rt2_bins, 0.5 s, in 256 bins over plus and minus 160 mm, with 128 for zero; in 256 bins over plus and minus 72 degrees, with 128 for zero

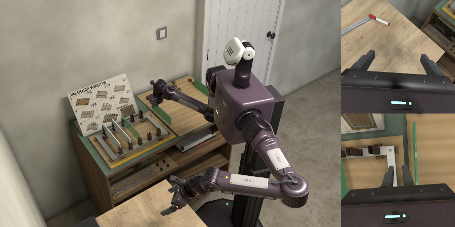R 351 -562 143, 13 -32 -94, -94 -34 -1, 20. L 474 274 265, 56 -32 -77, -50 -87 0, 110. Base. Camera 649 1083 1425, -18 -75 -63, -97 25 -2

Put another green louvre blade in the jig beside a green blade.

0 93 107 111 128 128 128 209 128 128 128 128 128 128 0 128 128 128
